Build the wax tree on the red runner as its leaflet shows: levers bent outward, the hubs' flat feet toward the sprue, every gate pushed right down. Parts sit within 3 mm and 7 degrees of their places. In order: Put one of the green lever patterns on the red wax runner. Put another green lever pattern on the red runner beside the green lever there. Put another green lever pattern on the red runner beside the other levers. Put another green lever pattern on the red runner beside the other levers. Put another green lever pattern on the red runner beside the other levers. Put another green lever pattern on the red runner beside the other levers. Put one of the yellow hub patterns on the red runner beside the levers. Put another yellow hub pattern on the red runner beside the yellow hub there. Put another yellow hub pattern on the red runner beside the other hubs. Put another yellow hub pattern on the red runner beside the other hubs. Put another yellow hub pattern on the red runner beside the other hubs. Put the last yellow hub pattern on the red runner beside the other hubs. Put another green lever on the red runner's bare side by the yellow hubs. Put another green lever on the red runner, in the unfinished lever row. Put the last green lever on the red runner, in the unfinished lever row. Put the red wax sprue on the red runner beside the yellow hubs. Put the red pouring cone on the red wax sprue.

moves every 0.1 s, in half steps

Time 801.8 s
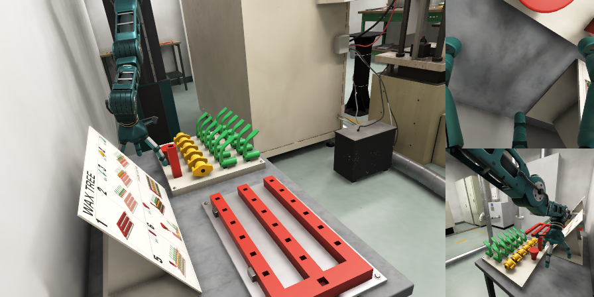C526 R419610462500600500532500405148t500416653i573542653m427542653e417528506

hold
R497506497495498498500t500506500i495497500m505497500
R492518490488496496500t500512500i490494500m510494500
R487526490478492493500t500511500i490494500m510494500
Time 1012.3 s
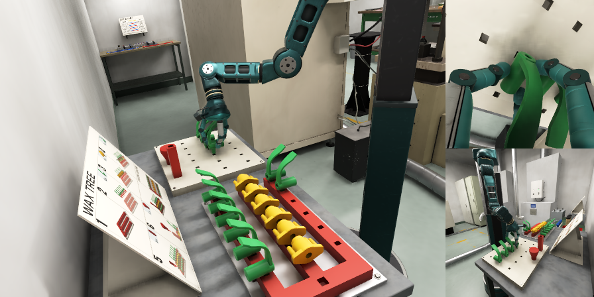C526 R481611488486599500465495594036t500478653i524514655m475514655e549551498

R519452460500500496500
R530452435502498493500
R538454415502498493500
R542458404502498493500
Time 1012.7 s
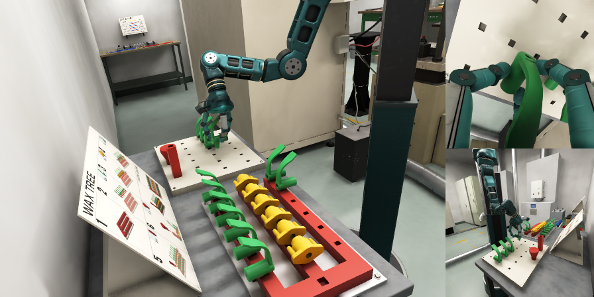C526 R487600476490599501464496593036t500478653i524514655m475514655e552552494

R545464401504498494500
R548468402504498494500
R550470401505500496500
R552474401505500496500
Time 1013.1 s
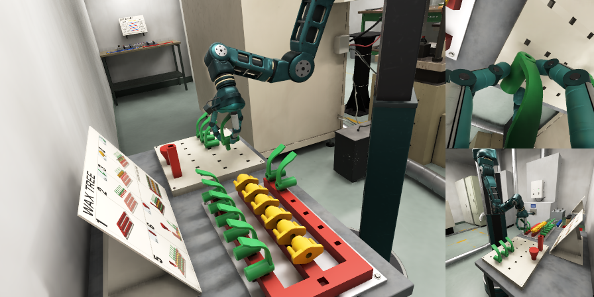C526 R495594458493600504463494593036t500478653i524514655m475514655e555553487

R553478400504500499500
R554480402504502499500
R557482403503502501500
R557486403503502501500
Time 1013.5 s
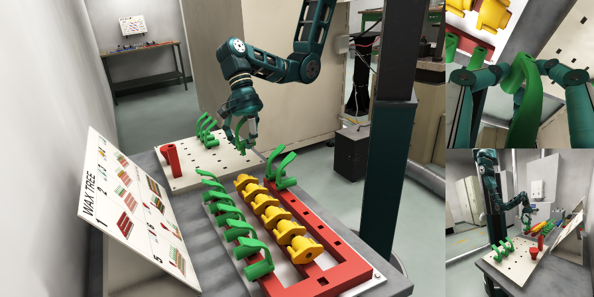C526 R508589435494599508464490593036t500478653i524514655m475514655e558553480

R559490402501504502500
R562498405501504502500
R563506409499502503500
R563516418
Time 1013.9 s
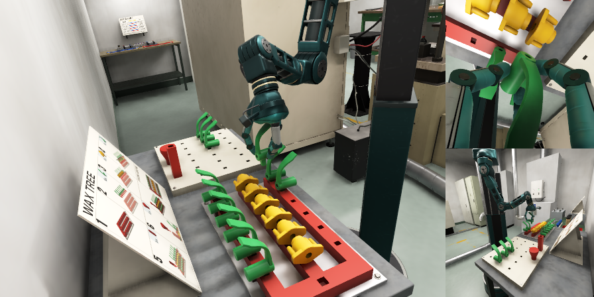C526 R521588416492599510467488593036t500478653i524514655m475514655e561552472

R559526430496500501500
R550536453496500501500
R539542472496498501500
R532552488496498501500
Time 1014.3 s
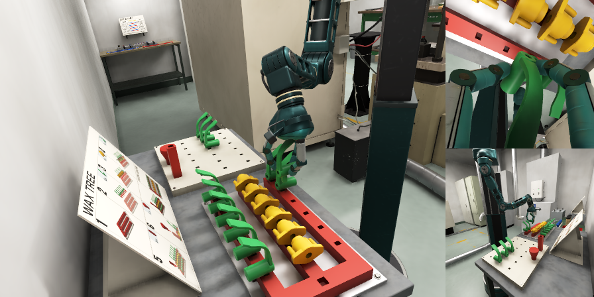C526 R531595405491599509466489593036t500478653i524514655m475514655e565552470

R529560497496496501500
R520556503
R510540503
R502520499
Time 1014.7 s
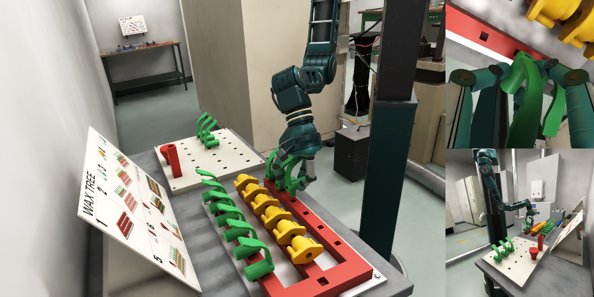C526 R535606404490599507465490593036t500478653i524514655m475514655e569553473

R500506500498500501500
hold
hold
R500500500
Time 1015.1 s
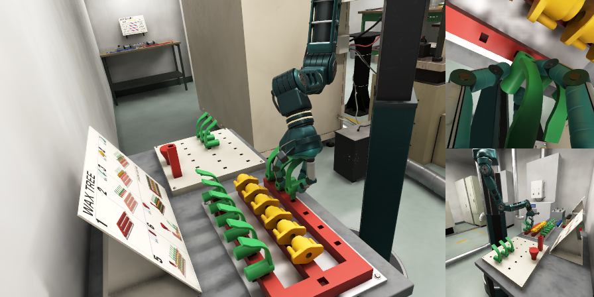C526 R535607404490599507465490593036t500478653i524514655m475514655e569554473

R502504499
R502510499503498501500
R502512499
R500512500
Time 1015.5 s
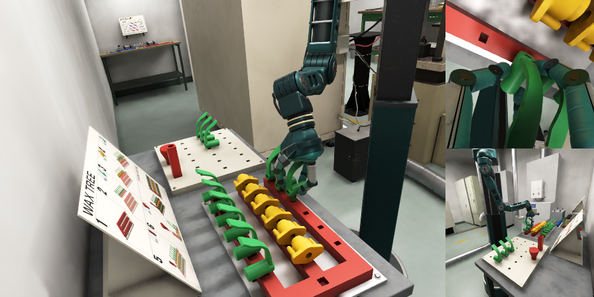C526 R536609404490599508464489593036t500478653i524514655m475514655e569553473

R500510500
R501512502
R501512502
R500512500
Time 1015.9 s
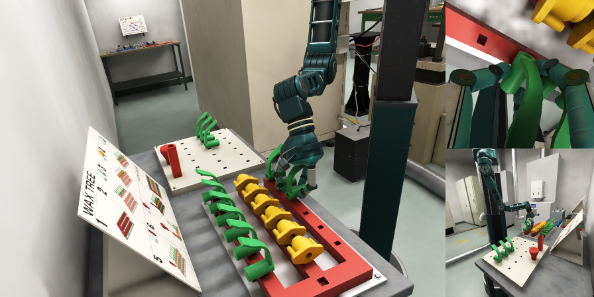C526 R535611404489599508464489593036t500478653i524514655m475514655e569554473

R500512500
R500510500
hold
hold
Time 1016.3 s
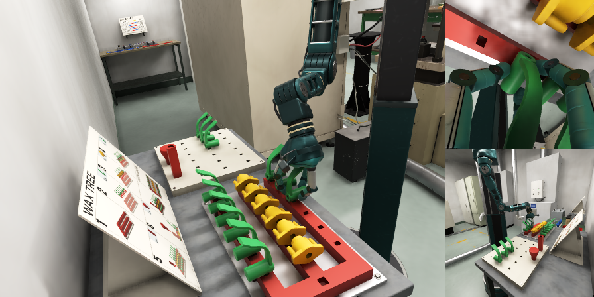C526 R535612404489599508464489593036t500478653i524514655m475514655e569553473

Rt500511496i496498499m504497499
Rt500503499i499499500m501499500
R499504503t500499500i501500500m499500500
Rt500499500i501501500m499501500
R499504503t500499500i502501500m498501500
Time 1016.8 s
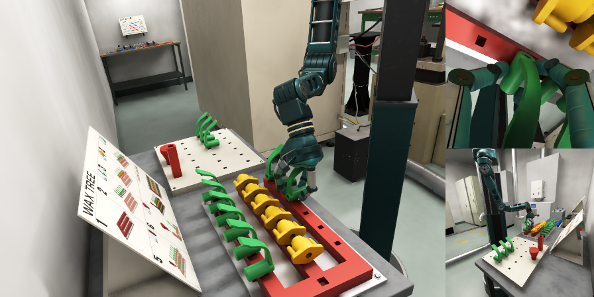C526 R535612404489599507464489593038t500475654i524514655m475515655e569554473

Rt500499500i503502500m497502500
Rt500494499i505503499m495503499
Rt500491499i506503498m495503498
Rt500494499i503502498m499501498
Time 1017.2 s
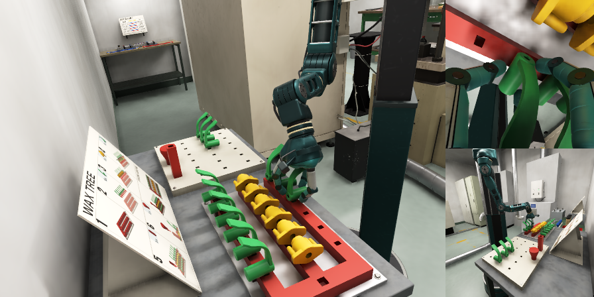C526 R535613405490599508464489593046t500471653i528516655m471517655e569554473

R500492500t500498499i500500498m501499498
R501478502i498499499
R498458501500502500500t500501500
R497436499
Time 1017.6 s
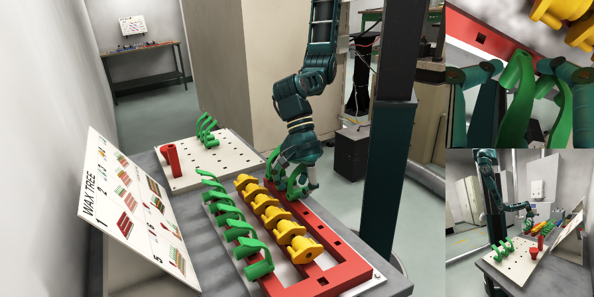C526 R535608405490599508464489593049t500468652i528516652m471516652e569554473

R494424496500504500500
R490430497
R484440504503504501500
R475444512503504501500m501500500
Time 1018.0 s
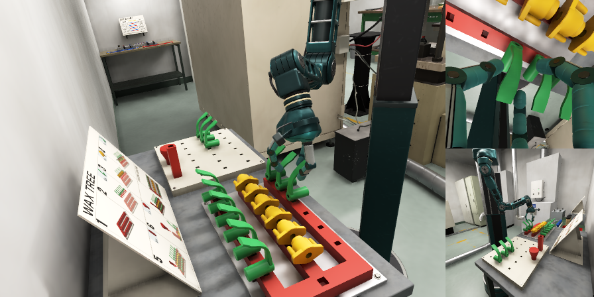C526 R533594405489599508467489594048t500468653i528516652m472516652e567553471

R460446524501504504500
R441452542501502504500
R426464559502502506500
R421478572502500506500
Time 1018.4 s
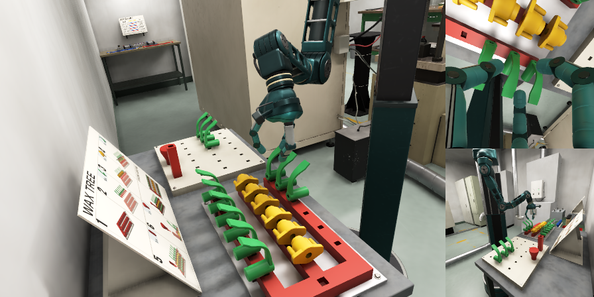C526 R522585413487599509469487594048t500468653i528516652m472516652e563552471

R421490578502498506500
R423498583502498506500
R426500586500498506500
R430502590498496507500
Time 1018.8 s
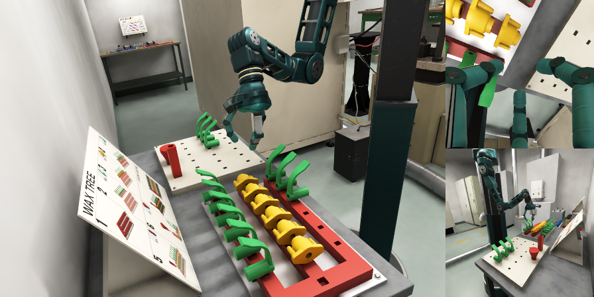C526 R508583427483598509468486594048t500468653i528516652m472516652e558552477

R434502590498496507500
R437502593498498507500
R441500596497498508500
R444500599497498510500
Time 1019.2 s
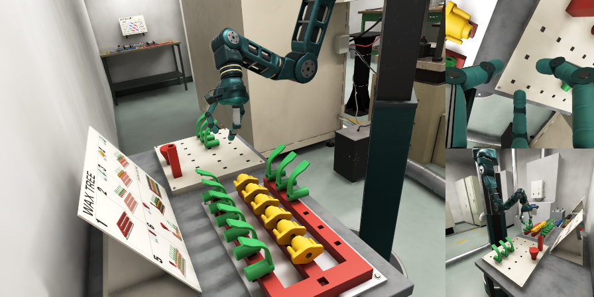C526 R493584449478597506467487593048t500468653i528516652m472516652e555552484

R447500600496498512500
R452500602496500512500
R459500604495500515500
R464500606495502515500
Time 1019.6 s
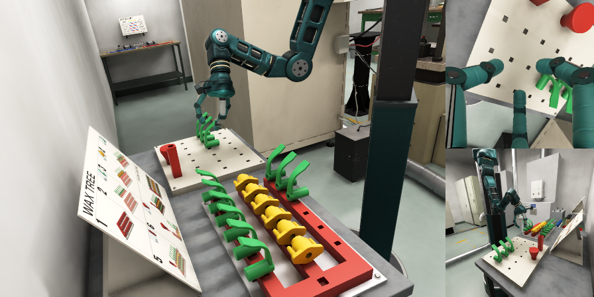C526 R482583470469595502467488594048t500468653i528516652m472516652e555553492

R469500608496502517500
R476500610496504517500
R486502608498504516500
R498508600499502513500
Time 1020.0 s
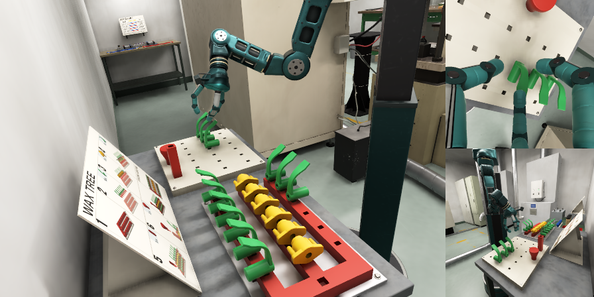C526 R477583492459591499470488595048t500468653i528516652m472516652e556553499

R505522580502498510500
R507546545
R501564514502498499500
R498576494502496495500
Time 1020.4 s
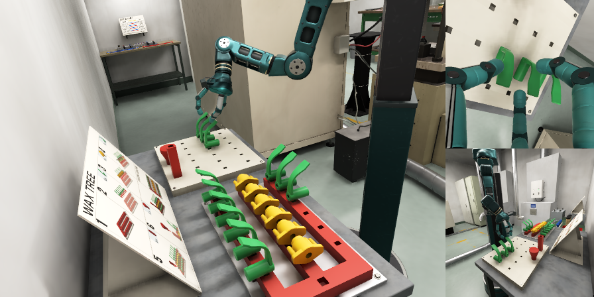C526 R478592503455589498469487594048t500468653i528516652m472516652e559554501

R494574490502496495500
R493558492502498495500
R494534500
R496514501
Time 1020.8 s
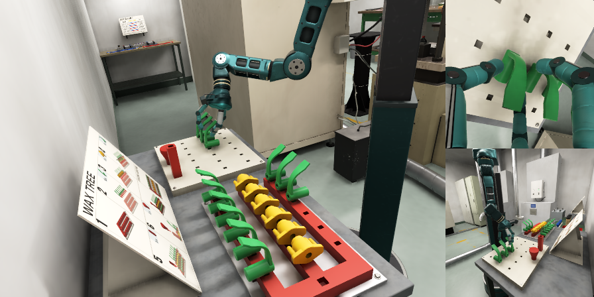C526 R477604502458591499467486593048t500468653i528516652m472516652e558554501

hold
hold
R497500499502502495500
R496502500501502487500
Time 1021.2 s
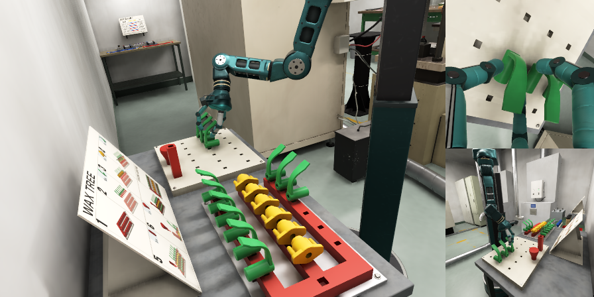C526 R476604502459591499467486594048t500468653i528516652m472516652e558554501

R493506498500500478500
R494510500499500475500
R496516500499500475500
R500520500498502479500
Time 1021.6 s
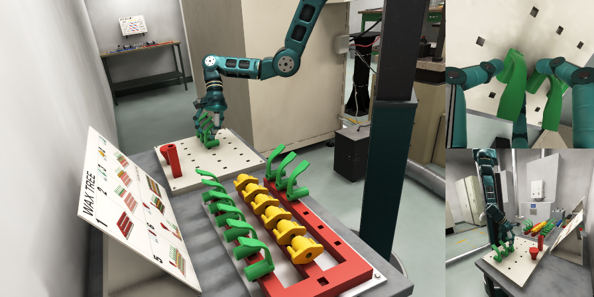C526 R476607502474597499466492594048t500468653i528516652m472516652e549550503

R502528499501502485500
R502536499500500489500
R502536499
R502530499
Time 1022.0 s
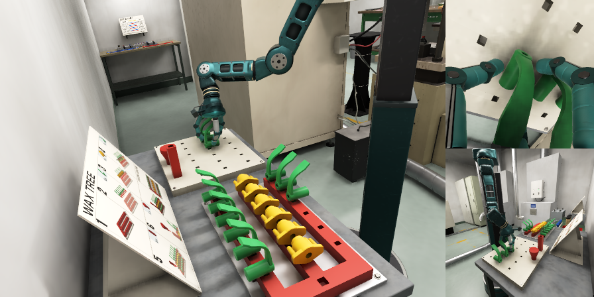C526 R476613501483598499466495594048t500468653i528516652m472516652e544548503

R499516498
R499506498
hold
hold
hold
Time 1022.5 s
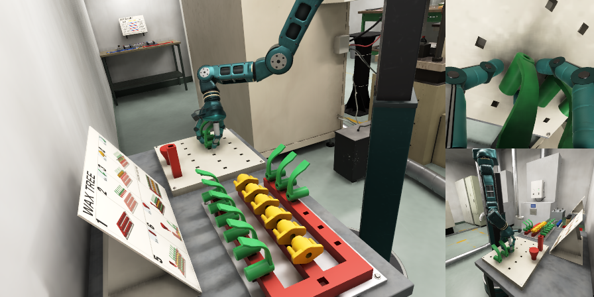C526 R476616501482598499466495594048t500468653i528516652m472516652e544548503

Rt500507501i496498501m504497501
hold
Rt500508500i496498501
Rt500508499i495497500m506497500
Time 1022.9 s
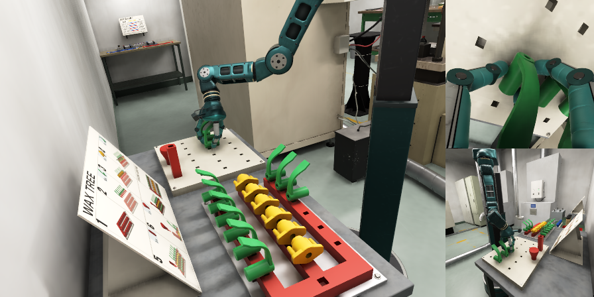C526 R476616501482598499466495594039t500475654i525514654m475514654e544548503

Rt500510498i494497500
Rt500511498m506497500
Rt500513496i493496499m507496499
Rt500515494i493496498
Rt500517493
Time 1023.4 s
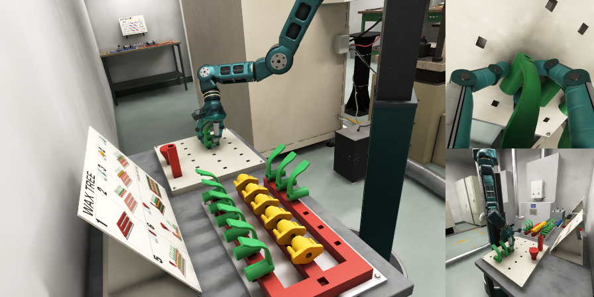C526 R476615501482598499466495594036t500477654i523514655m476514655e544548503

hold
hold
R501490502
R501478502
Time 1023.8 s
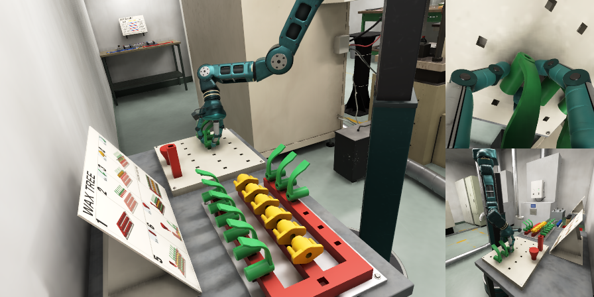C526 R476614501482598499466495594036t500477654i523514655m476514655e544548503

R501466502
R501462497
R508460477501500497500
R516458453502500495500
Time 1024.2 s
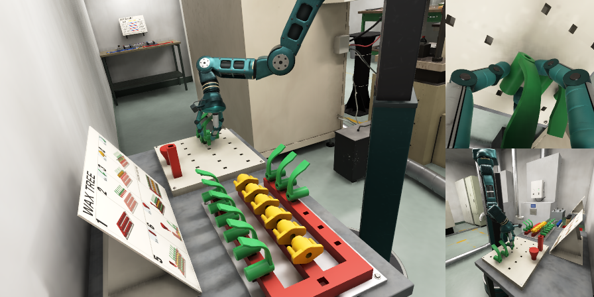C526 R478606499483599499466495594036t500477654i523514655m476514655e545549502

R526460423504498494500
R534464405503498492500
R540470394503498492500
R542472393503498492500
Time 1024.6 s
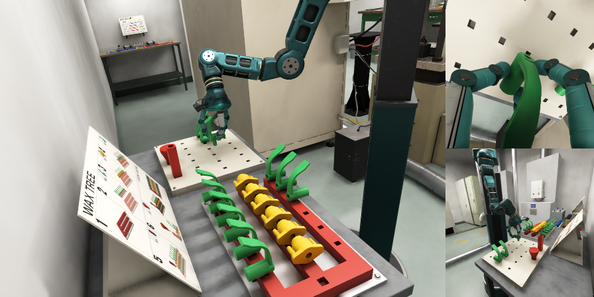C526 R484600482487599502464494593036t500477654i523513655m476514655e550551495

R543476395504498494500
R544476397502500495500
R546478396502500495500
R548480396502500495500
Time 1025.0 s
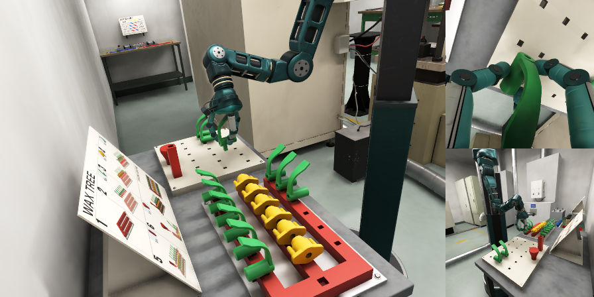C526 R493595460491600505464492593036t500477654i523513655m476514655e554552488

R548482396
R549482395501500497500
R550482397
R551484399499500498500
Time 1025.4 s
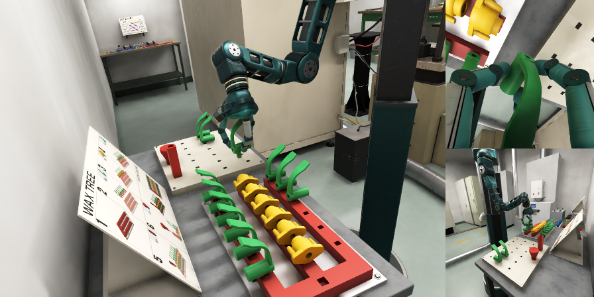C526 R504591436493600507464491593035t500477654i523513655m476514655e556552481

R555486399499500498500
R555488399
R557490398498502501500
R560494400
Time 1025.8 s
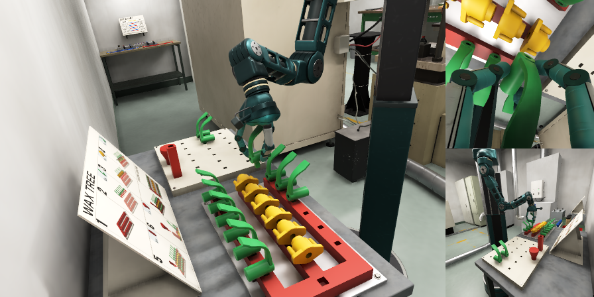C526 R516589415494600507464491593035t500477654i523513655m476514655e558551472

R563500403499502503500
R565506406
R564516417497502503500
R562524429495502504500
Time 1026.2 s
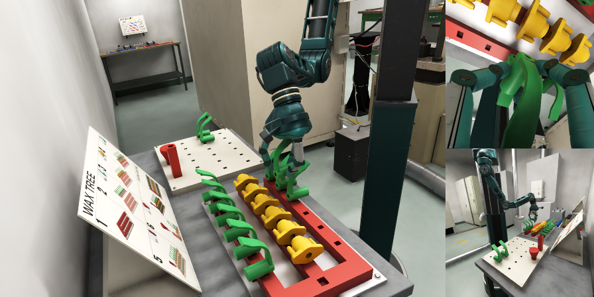C526 R527590398492599508466490593035t500477654i523513655m476514655e561549464

R553532449495500504500
R544538470495498504500
R536548488495498504500
R532556500496498506500
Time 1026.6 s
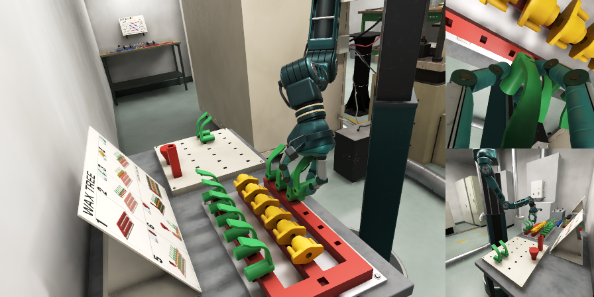C526 R537598391489599505465491593035t500477654i523513655m476514655e566550463

R521552505
R512540504
R503522501
hold
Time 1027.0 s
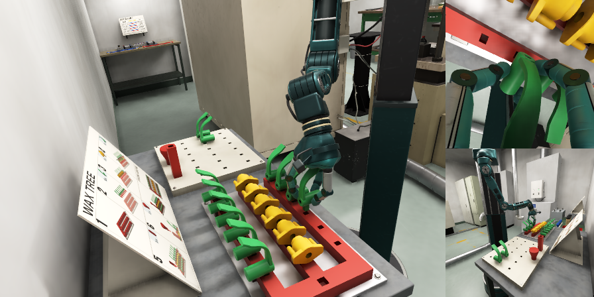C526 R540607391487599504465492593035t500477654i523513655m476514655e569551465

hold
hold
hold
R500502500498498501500
R500508500498496501500
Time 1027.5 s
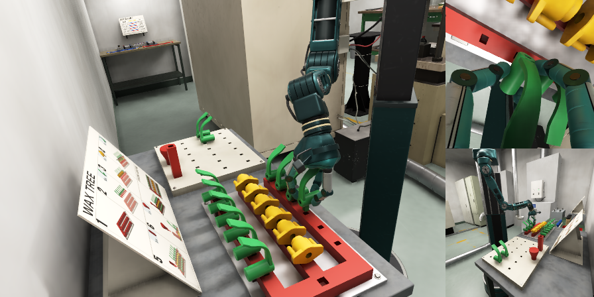C526 R540607391487599503464492593035t500477654i523513655m476514655e569551466

R500512500
R500512500
R500510500
R500510500
